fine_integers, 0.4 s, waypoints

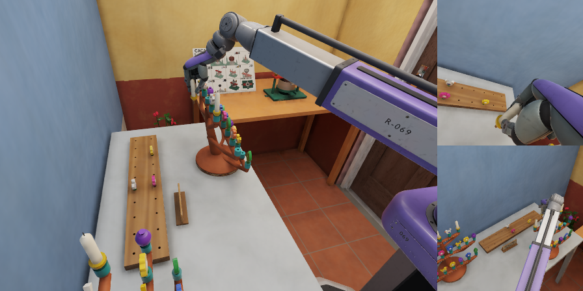R 531 -587 1147, 2 -1 -100, 90 -44 3, 0, tips 15 41 121, 15 66 122, 7 33 70, -8 28 64, -17 31 57. Base. Camera 606 158 1468, -17 -78 -60, -98 19 4
53124,-58716,114709,26494,16483,243,0,1522,4102,12131,1546,6565,12238,679,3296,7036,-755,2849,6409,-1655,3131,5650,0,0,0

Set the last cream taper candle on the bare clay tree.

48137,-60392,117216,26628,16410,94,0,1722,5339,11575,1712,5387,11980,675,3291,6997,-778,2854,6223,-1618,3095,5781,7,12,-1
